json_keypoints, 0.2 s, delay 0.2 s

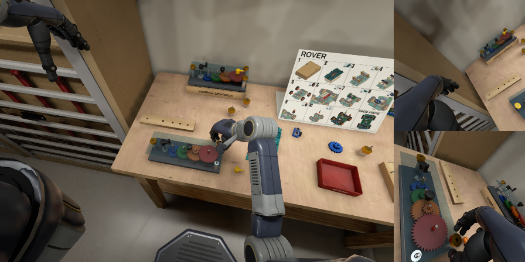R 476 6 85, -1 -1 -100, 69 72 -1, 33, tips 15 22 124, 24 71 126, 6 71 125, -10 41 66, -21 39 60. L 406 374 434, 0 0 -100, -100 0 0, 96, tips 15 12 123, 21 -106 124, 4 -106 125, -13 -107 122, -28 -104 102. Base. Head 12 55. Camera 103 17 684, 56 12 -82, 21 -98 0
{"right": {"points": [476.6, 7.0, 204.6, 457.2, -13.2, 84.9, 494.4, 25.3, 84.4], "thumb": [15.0, 22.4, 124.2], "index": [23.9, 70.9, 125.7], "middle": [6.4, 70.8, 125.3], "ring": [-10.3, 40.6, 65.9], "little": [-21.4, 38.9, 59.6]}, "left": {"points": [406.0, 374.4, 553.9, 347.6, 374.1, 434.1, 463.6, 374.1, 433.7], "thumb": [15.1, 12.0, 123.1], "index": [21.1, -105.7, 124.2], "middle": [4.0, -106.2, 125.3], "ring": [-12.5, -106.9, 121.5], "little": [-28.1, -104.4, 102.2]}, "base": [0.0, 0.0, 0.000], "head": [0.209, 0.961]}

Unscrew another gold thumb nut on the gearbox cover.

{"right": {"points": [476.4, 7.5, 203.7, 449.3, 8.2, 83.8, 502.6, 6.4, 83.6], "thumb": [15.3, 22.1, 124.2], "index": [23.9, 70.9, 125.8], "ring": [-10.4, 40.1, 65.4], "little": [-21.2, 39.0, 59.8]}, "left": {"points": [406.8, 374.5, 553.6, 348.4, 374.1, 433.8, 464.4, 374.2, 433.4]}, "base": [0.1, 0.0, 0.000], "head": [0.208, 0.959]}
